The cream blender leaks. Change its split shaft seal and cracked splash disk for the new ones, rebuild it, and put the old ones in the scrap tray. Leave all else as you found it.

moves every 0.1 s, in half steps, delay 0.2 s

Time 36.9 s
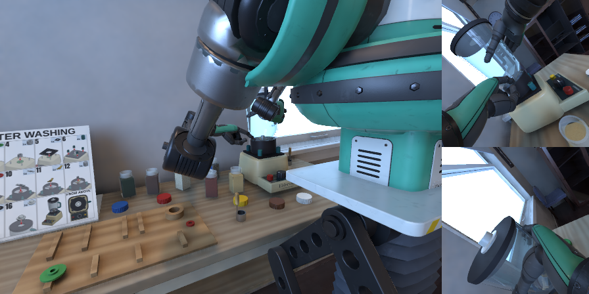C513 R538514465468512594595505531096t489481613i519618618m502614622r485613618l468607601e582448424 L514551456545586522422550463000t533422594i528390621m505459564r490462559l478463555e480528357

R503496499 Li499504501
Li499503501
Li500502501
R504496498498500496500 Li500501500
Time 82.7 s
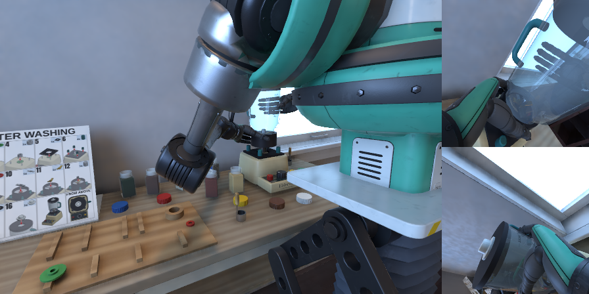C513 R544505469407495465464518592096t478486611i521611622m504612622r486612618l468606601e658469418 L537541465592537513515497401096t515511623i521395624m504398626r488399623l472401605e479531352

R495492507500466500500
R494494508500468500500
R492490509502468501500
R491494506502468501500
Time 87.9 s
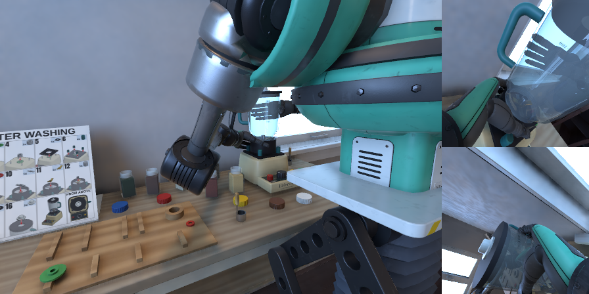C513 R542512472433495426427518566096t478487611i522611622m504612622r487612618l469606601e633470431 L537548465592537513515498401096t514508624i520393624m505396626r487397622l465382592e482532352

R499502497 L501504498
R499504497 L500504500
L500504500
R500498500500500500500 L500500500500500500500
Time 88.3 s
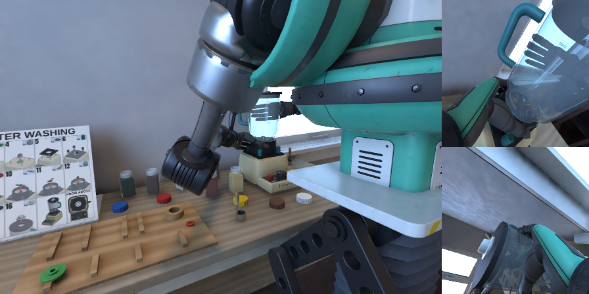C513 R542513471433495426427518566096t478487611i522611622m505612622r487612618l469606601e633471431 L537548465592537514515498401096t514508624i521393624m505396626r487397622l465382592e482532352

hold
hold
hold
hold
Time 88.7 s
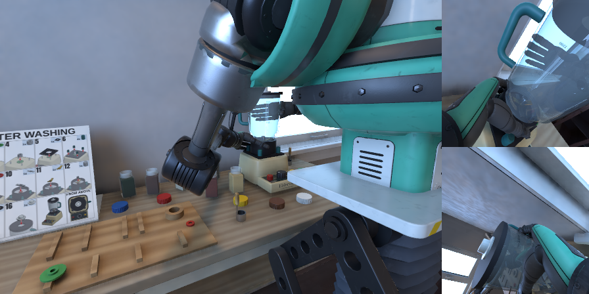C513 R542513471433495426427517566096t479487611i522611622m505612622r488612618l469606601e633471431 L537549465592537514515498401096t514508624i521394624m505396626r488397622l465382592e482532352

hold
R498500499t501524504m500491501r500489503l499494503
R498500499497500501500t500510503i500498501m500496501r500495502l500497502
Rt500499500i500501500m500501500r500501500l500501500
Rt500499499i500501499m500501499r500501499
Rt500499499i500501499m500502499r500501499l499503498
Rt499499499i500502498m500502498r500502498
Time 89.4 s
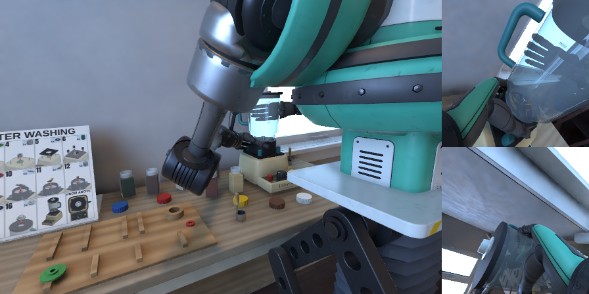C513 R542513471433494426427518566096t478485611i523612622m505613622r488614618l470607601e633471431 L537549465592537514515498401096t514508624i521394624m505396626r488397622l465382592e482532351

Rt505496501i500508495m500504497r500504497l500505497
Rt519487500i499514488m499510493r500509493l501508493
Rt531481493i498519481m499513490r500514489l500512489
Rt526486494i499514487m499512491r500512491l499514486
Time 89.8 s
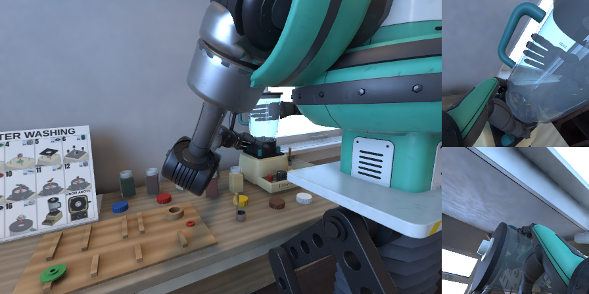C513 R542513471433494426427518566096t481481610i523615620m505616619r487617615l470610598e633471431 L537549465592537514515499401096t514508624i521394624m505396626r488397622l465382592e482532351

Rt516493497i500506495
Rt508498500i500500501
Rt505499499
Rt501500499i500499501
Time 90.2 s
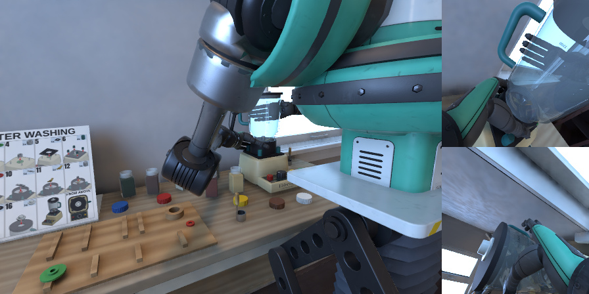C513 R542513471433494426427518565096t512464607i521631606m504630609r487630605l469624584e633471431 L537549465592537514515499401096t514508624i521394624m505396626r488397622l465382592e482532351

Rt501500500
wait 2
R500500500502502501500
R502500497503506502500
R505500493507512505500
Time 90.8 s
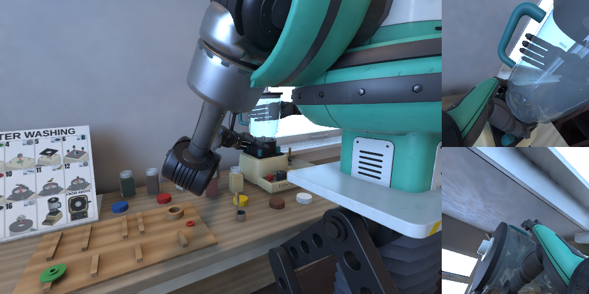C513 R542513471432494426427517566096t515464606i521630607m504630608r487630605l469625584e633471431 L537549465592537514515499401096t514508624i521394624m505396626r488397622l465382592e482532351

R506500492510518507500
R507500493515524510500
R507502490518528512500
R508502488515532510500
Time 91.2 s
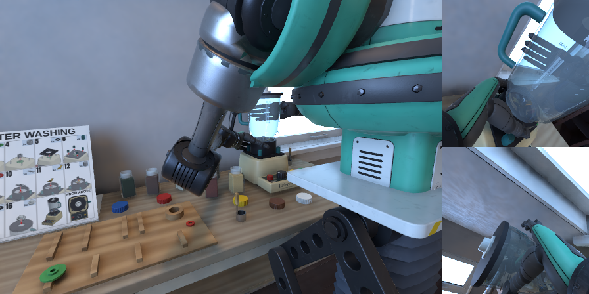C513 R542513470425495434434509575096t515464606i521630607m504630608r487630605l469625584e640471429 L537549465592537514515499401096t514508624i521394624m505396626r488397622l465382592e482532351

R506502487508536503500
R505500489503538499500
R504500488501538498500
R504502488499538497500
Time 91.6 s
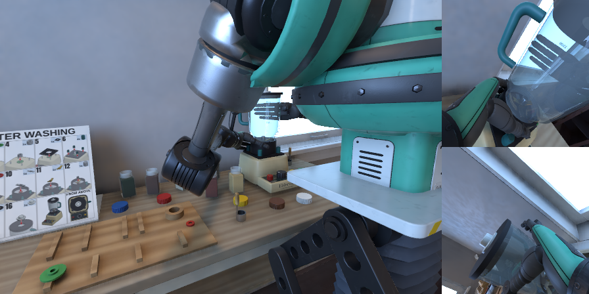C513 R543513469411497454454501589096t515464606i521630607m504630608r487630605l469625584e652475423 L537549465592537514515499401096t514508624i521394624m505396626r488397622l465382592e482532351

R504502488499538497500
R502502487501536496500
R500502486502536497500
R499500487501538498500
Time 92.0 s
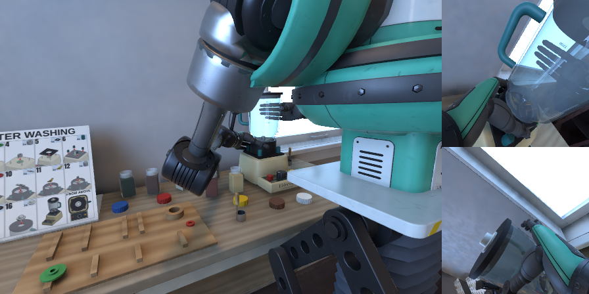C513 R544514467402499479479502598096t515464606i521630607m504630608r487630605l469625584e660480416 L537549465592537514515499401096t514508624i521394624m505396626r488397622l465382592e482532351

R498502489499538497500
R498502489499538497500
R495504487499538497500e484500516
R494504488499540497500
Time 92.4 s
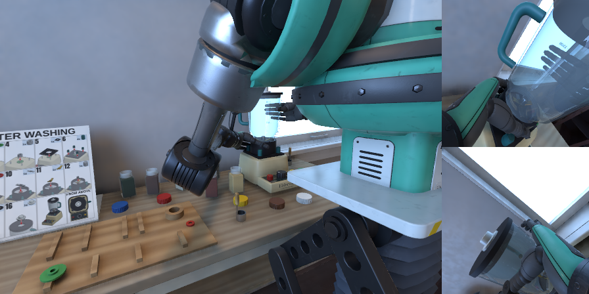C513 R543514465400500505505502600096t515464606i521630607m504630608r487630605l469625584e662483414 L537549465592537514515499401096t514508624i521394624m505396626r488397622l465382592e482532351

R492502490501538496500
R494502491498538496500
R494502491499538497500
R491502492499538497500
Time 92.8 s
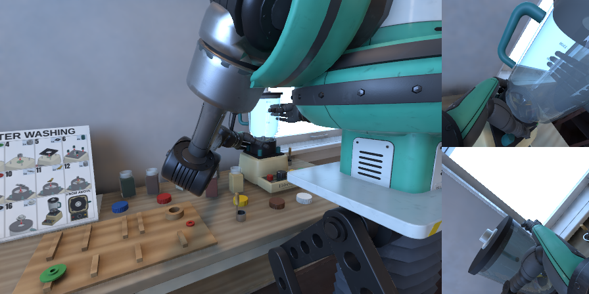C513 R543515464405503531531502595096t515464606i521630607m504630608r487630605l469625584e656484419 L537549465592537514515499401096t514508624i521394624m505396626r488397622l465382592e482533351

R488502492499538497500
R489500495499540497500
R489500495500540500500
R488500496500538500500
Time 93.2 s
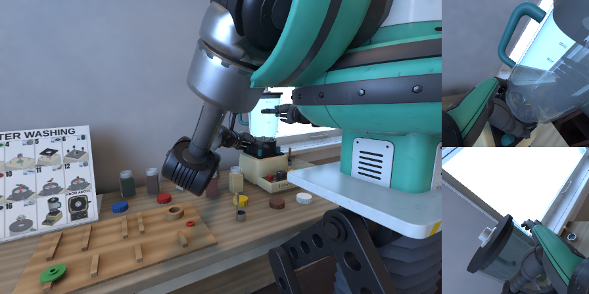C513 R542515463417506555555501583096t515464606i521630607m504630608r487630605l469625584e645489425 L537549465592537514515499401096t514508624i521394624m505396626r488397622l465382592e482533351

R488500496498538499500
R488500499498540499500
R488500499498540499500
R488500499500538500500e426536502
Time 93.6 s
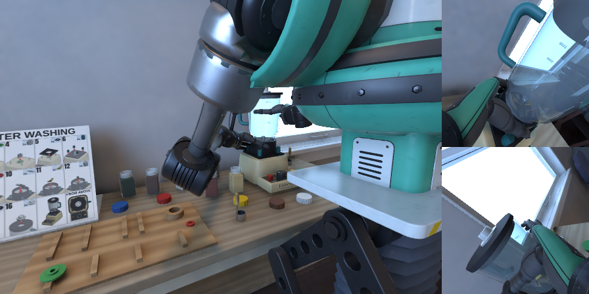C513 R540516463435508575576502566096t515464606i521630607m504630608r487630605l469625584e630496429 L537549465592537514515499401096t514508624i521394624m505396626r488397622l465382592e482533351

R491500499500526500500e450532495
R496502499500512500500e477520494
L500498500497500501500
hold
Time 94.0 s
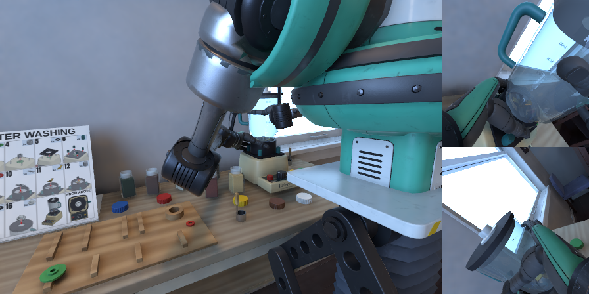C513 R539516463450508586586501550096t515464606i521630607m504630608r487630605l469625584e619501428 L537549465592537514515499401096t514508624i521394624m505396626r488397622l465382592e482532351

R500498500500500500500
hold
Rt500504504i500495504m500496504r500496504l502496504
R500500500t500510508i500490508m500490508r500490508l503492509
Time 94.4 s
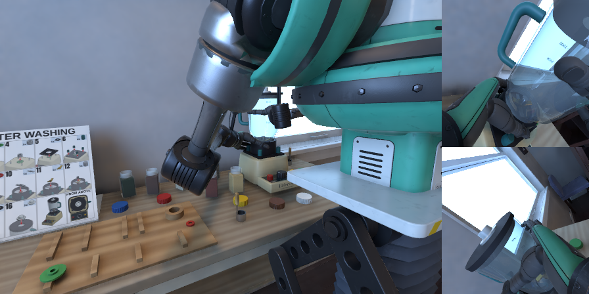C513 R539516463450508586587501550096t515464606i521630607m504630608r487630605l469625584e619501428 L537548465592537514516498401096t513508624i521394624m505395626r488397622l465382592e482532351

Rt500512509i500487510m500487510r500488510l502489511
Rt500510507i500488509m500487509r500487509l501488510
Rt500500502i500498501m500493505r500490506l500491507
Rt500504501i499494502m500499499r500498501l500501500
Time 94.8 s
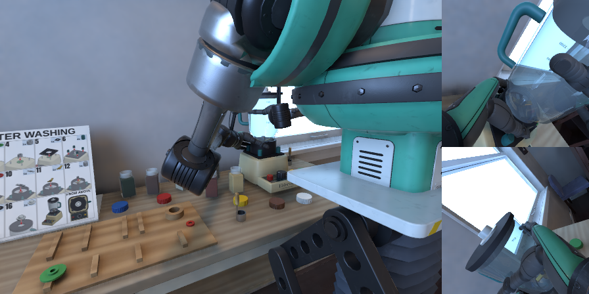C513 R539516463450508586587501550096t516472614i522621616m504620618r488618615l472612596e619501428 L537548465592537514516498401096t514508624i521393624m505395626r487397622l465382592e482532352

Rt500515506i499490503m500498498r500499500
Rt501522508i499487505m500494500r500497501
Ri499488504m500494501r500495502
Rt501521506i499481507m500488504l500496503
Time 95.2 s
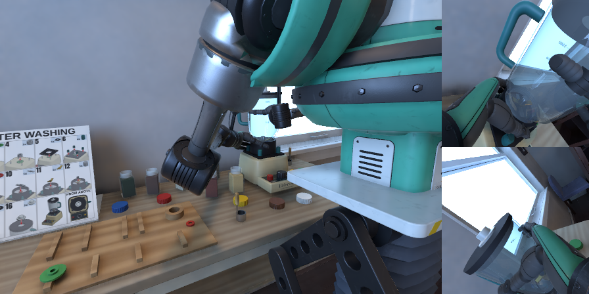C513 R539516463450508586587501550096t515480618i521617616m504617618r488616616l472613596e619501428 L537548465592537514515498401096t514508624i521393624m505395626r487397622l465382592e482532352

Rt501521506r500495502l500495504
Rt501522505i499481507m500489504
Rl500497502
hold
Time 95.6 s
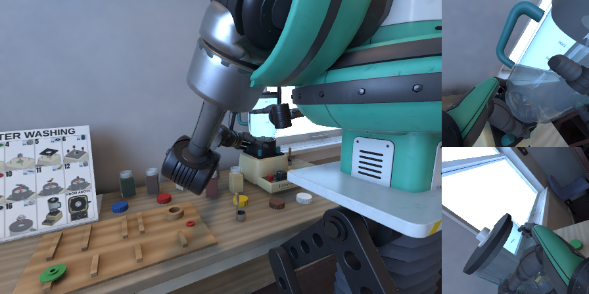C513 R540516463451508587587501550096t516480619i522616618m504616619r488614617l472608600e619501428 L537548465592537514515498401096t514508624i520393624m505395626r487397622l465382592e482532352

R496500499499496502500
R498500499499492502500
R500500500499486502500
R502500501499480502500
R501498503499474502500
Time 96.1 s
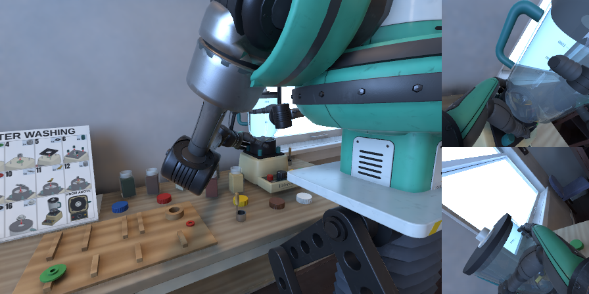C513 R540516463448508585586501552096t516480618i522616618m504615620r488614617l472607600e622500428 L537548465592537514516498401096t514508624i520393624m505395626r487397622l465382592e482532352

R502498504499470502500
R502498504499468502500
R505498503499468502500
R505498503499468502500
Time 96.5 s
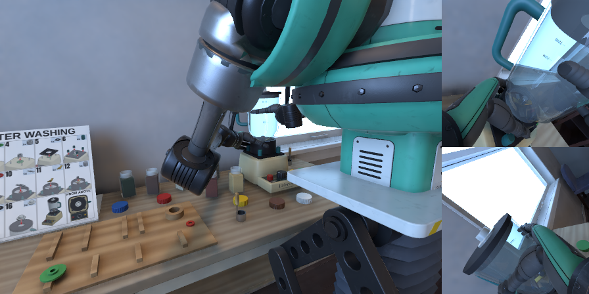C513 R540516464434508575575501566096t516480619i522616618m504615620r488614617l472607600e632497428 L537548465592537514516498401096t514508624i520393624m505395626r487397622l465382592e482532352

R504500505499466502500
R504500505499466502500
R505500503499468502500t500522506i499483506r500495502
R504498505500468500500
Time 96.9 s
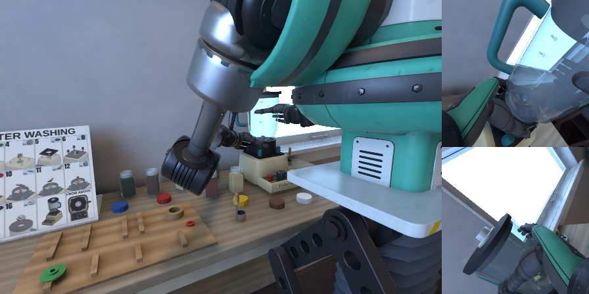C513 R541516464419508558559501581096t516480619i521616618m504615620r488614617l472607600e644491424 L537548465592537514516498401096t514508624i520393624m505395626r487397622l465382592e482532352

R502498504500468500500
R501498506498468499500
R503500507497468501500
R503500507499468502500
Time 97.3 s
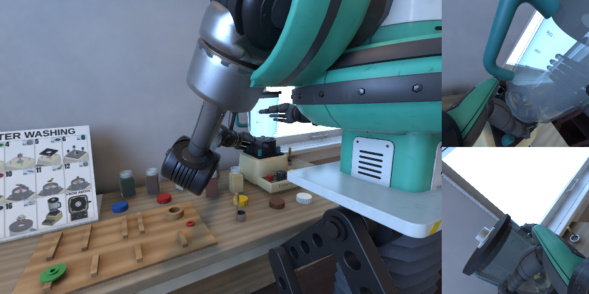C513 R541516465409508540540501592096t515479618i521615619m504615620r488613618l472607601e653487420 L537548465592537514516498401096t514508624i520393624m505395626r488397622l465382592e482532351

R503500507499468502500
R501498506500468500500
R500498507500468500500
R500496507500468500500
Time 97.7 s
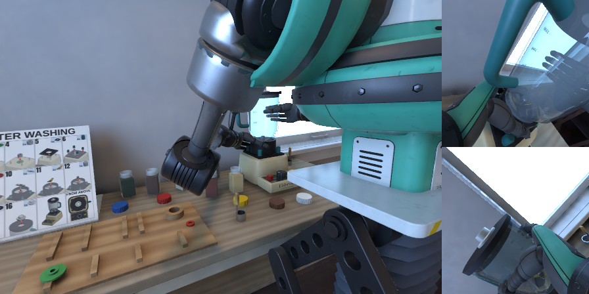C513 R542516466402508519519502598096t515479618i521615619m504614620r488613618l472607601e659484416 L537548465592537514516498401096t514508624i520393624m505395626r488397622l465382592e482532351

R501496506498468499500
R501496506500468500500
R501498506500468500500e500500500
R500498507500470500500e494492508
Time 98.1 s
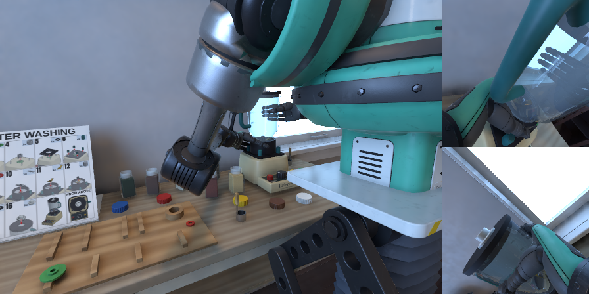C513 R542516466400508496496502600096t514480619i521615619m504614620r487613618l472607601e662484413 L537548465592537514516498401096t514508624i520393624m505395626r488397622l465382592e482532351

R500498507500472500500e487482515
R498498506500472500500
R498496506500470500500
R498496506500468500500
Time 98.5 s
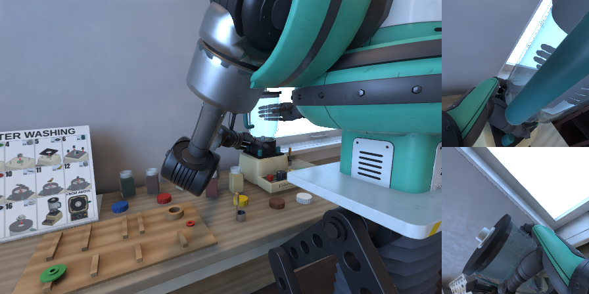C513 R542516468404508474474502597096t515479619i520614619m504614620r487613618l472607601e660481416 L537548465592537514516498401096t514508624i520393624m505395626r488397622l465382592e482532351

R497496505500468500500
R497498505500468500500
R497498505500468500500
R497498505500468500500
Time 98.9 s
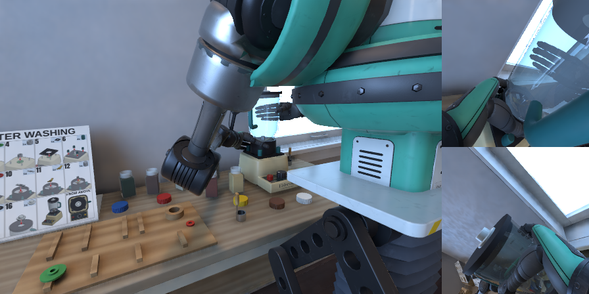C513 R542516468410508456456502590096t515479619i520614619m503614620r487613618l472607601e653476422 L537548465592537514516498401096t514508624i521394624m505395626r488397622l465382592e482532351

R497496505500468500500i501486505m501493502r500496502
R495496504500470500500
R495496504500472500500
R496498502500478500500t502523506r500494502
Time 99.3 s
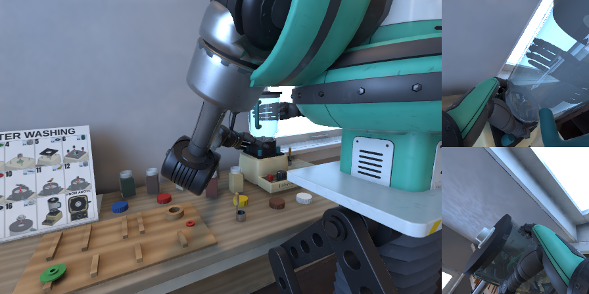C513 R542516469424508436435502576096t514480619i520615619m504614620r487613618l472607601e643474427 L537548465592537514516498401096t514508624i521394624m505395626r488397622l465382592e482532351

R496498502500486500500
R497498501500492500500
hold
hold
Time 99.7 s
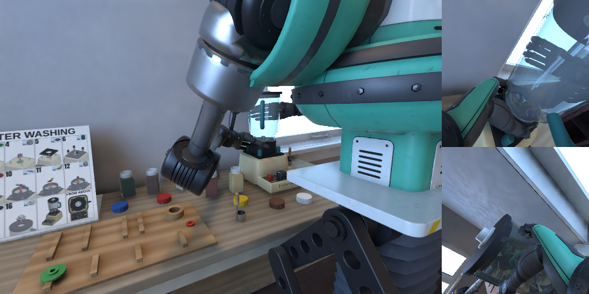C513 R541516469431508428428503569096t514480619i520614619m504614621r487613619l472607601e637474430 L537548465592537514516498401096t514508624i521393624m505395626r488397622l465382592e482532351

R499496497
hold
R498494499
R498492499
R500490500
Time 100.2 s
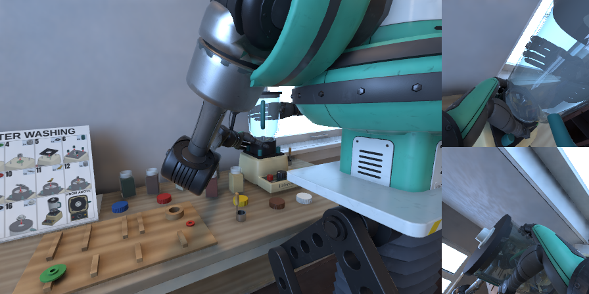C513 R541516469432508427427503568096t514480619i520614619m504614621r487613619l472607601e637474430 L537548465592537514516498401096t514508624i521394624m505395626r488397622l465382592e482532351

R500488500 L501500498
R500486500t504523506r501494502
R501500498 L501498498500500500500
R501502498 L501500498
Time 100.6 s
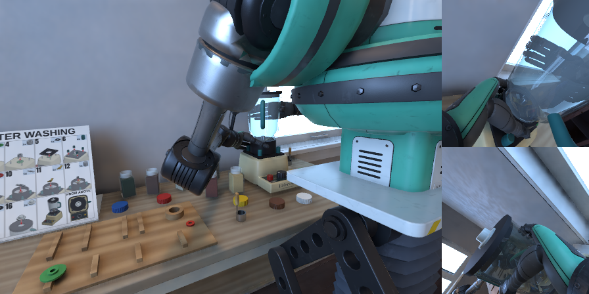C513 R541515469432508427427503568096t513480619i519614619m503614621r486613619l472607601e637473430 L537548465592537514516498401096t514508624i521394624m505395626r488397622l465382592e482532351

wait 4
Rt504529506i501483505m500491501r501493502
Rt504534507i501480506m500490502
Rt504538507i501476508m500485504l500499501
Rt503540506l500497502
Ri501476507m501486503
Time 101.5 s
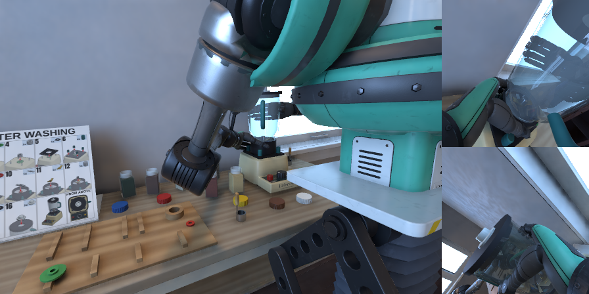C513 R541516469432508427427502568096t515480619i520614619m503614621r487612619l472607601e637474430 L537548465592537514516498401096t514508624i521394624m505396626r488397622l465382592e482532351

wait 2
Lt500476503i500509503m500510501r500504501
Lt501500500i500501500m500500501r500500501l500499500
Lt500501500i500500499m500499500r500499500l500499499
Rt503540505l499498501 Lt500501500i500499499m500499499r500498500l500498498
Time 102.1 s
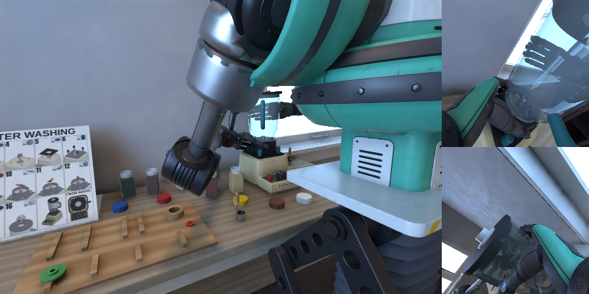C513 R541516469432508427427502568096t515480619i520614620m503613622r487612619l472604602e637474430 L537548465592537514516499401096t514509624i521392623m505395626r488397622l465382591e482532351

Li500497498m500498498r500498499l499498498
Lt501500500i500497498m500497498r500497499l499498497
Lt501507496i500494496m500493496r500493497l501496495
Lt502509495i500495498m499495497r500494497l504497497
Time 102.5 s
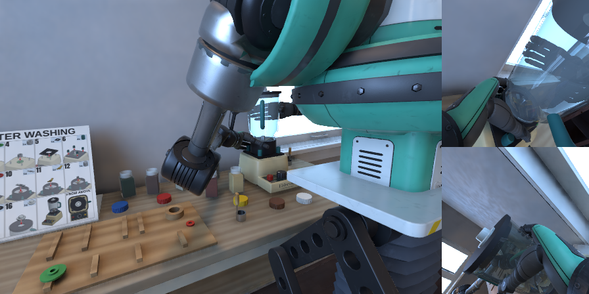C513 R541516469432508427427502568096t516481620i520615619m503614621r487612619l472604602e637474430 L537548465592537514516498401096t513512623i521391621m505392624r487394622l464380589e482532351

Rt501539505r501492503 Lt501506497i500498500m499498499l504499498
Li500502502r500498499l504501501
Lt500499501l503503503
Ll502503504
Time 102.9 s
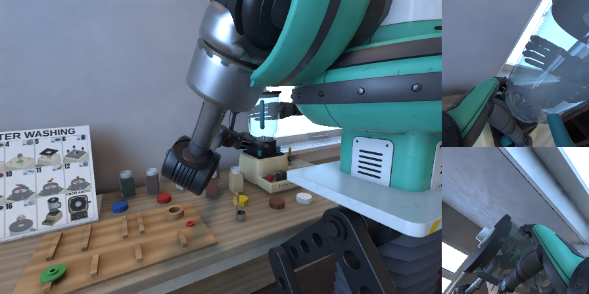C513 R541516469432508427427502568096t516481620i520615619m503614621r487613619l472604602e637474430 L537548465592537514516498401096t515520619i521387620m504388622r487388619l469379588e482532351

R501496498500502500500t500539505i501476507m501486503r501491503l499498501 Ll501504504
R501496498500506500500 Ll501504504
R502498497500514500500 Ll501503503
R505496493500522500500 Ll500502502
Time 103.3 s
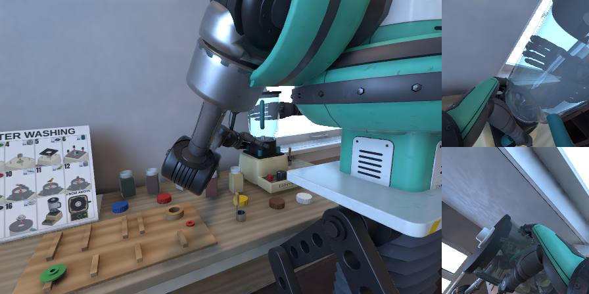C513 R541516469430508429429502570096t516481620i520615619m503614622r487612619l471604602e638474430 L537548465592537514516498401096t515518620i521388621m504388622r487387619l472385594e482532351

R507496493500528500500t499539505i502476507r501490503 Ll500503503
R506496492499534502500 Ll500504503
R506496492499538502500 Ll500504503
R506496487500538500500t499539505l500497502
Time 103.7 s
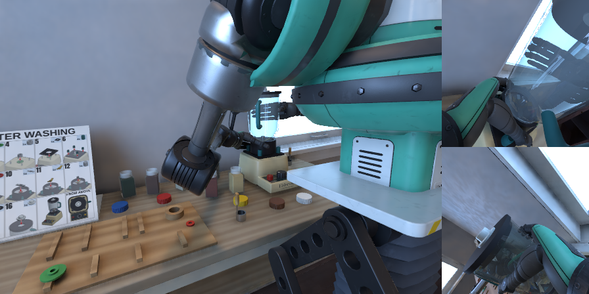C513 R542516469417507445445502583096t515481620i520615620m503614622r487612619l471604602e647474425 L537548465592537514516498401096t515518620i521388621m504388622r487387619l472389597e482532351

R506494487502538501500
R505494486502538501500
R504496488501536503500t500538505m501487502l500494503
R504496488499530502500
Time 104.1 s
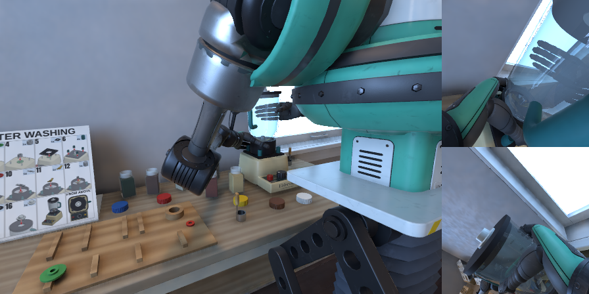C513 R542515468406507466466502594096t514481620i520615620m503614622r487612619l471604602e658479418 L537548465592537514516498401096t515518620i521388621m504388622r487387619l472390598e482532351

R502494489499528502500
R500492490502528501500
R500492490502530501500
R501492488501532503500
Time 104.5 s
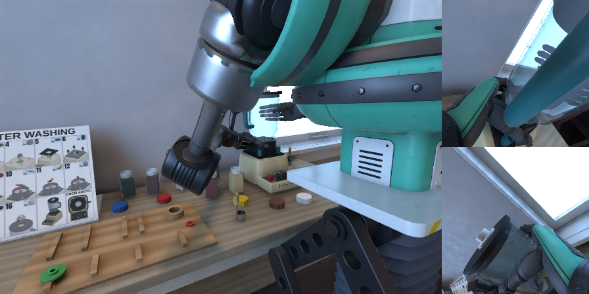C513 R543515466401507486487502599096t513481620i520614620m503614622r487612619l471604603e663486412 L537548465592537514516498401096t515518620i521388621m504388622r487387619l472390598e482532351

R501496488499534502500
R499498487500536500500t502538505i501478506l499494503
R496498488500538500500
R495496487500538500500
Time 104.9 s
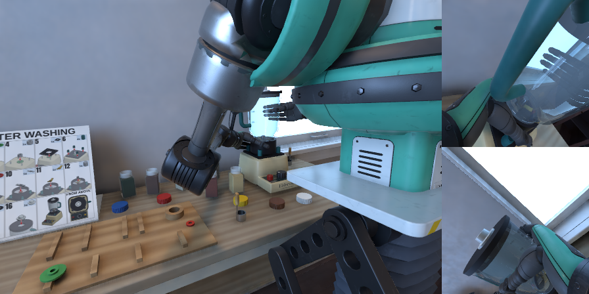C513 R543515465401507510511502599096t513481620i520614620m503614622r487612619l471603603e662486412 L537548465592537514516498401096t515518620i521388621m504388622r487387619l472390598e482532351

R495496487499538502500
R495494487501538503500t503538505
R495492487501538503500
R494492488502538501500e450540524
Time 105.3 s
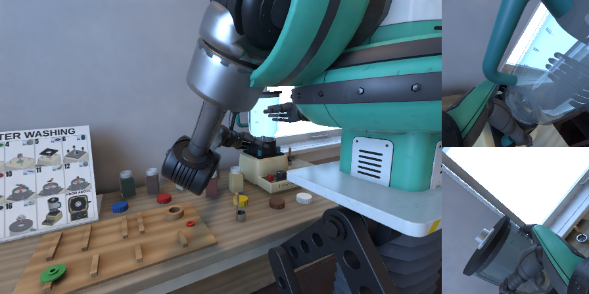C513 R543516464407507537537502593096t513481620i520614620m503614622r487612619l470603603e656490417 L537548466592537514516498401096t515518620i521388621m504388622r487387619l472390598e482532351

R492494490501538503500e441540525
R491496489501538503500e431530530
R491492489501536503500e423518534
R490492490502536504500t504537505m501488502r500491503l501494503e422512532
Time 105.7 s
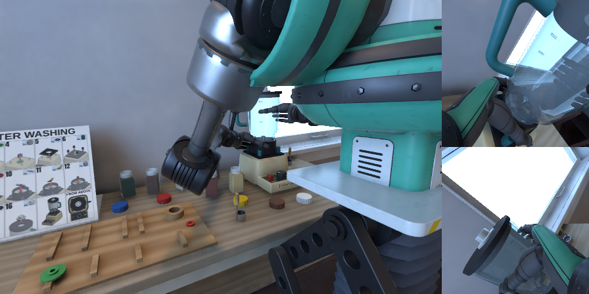C513 R542516463421507560561501579096t514481620i520614620m503614622r487612619l470603603e645497422 L537548466592537514516498401096t515518620i521388621m504388622r487387619l472390598e482532351

R490492490502532504500e427512525
R491490492503528502500e437508517
R493492493501520503500e456508511
R495492497501510503500e474504506
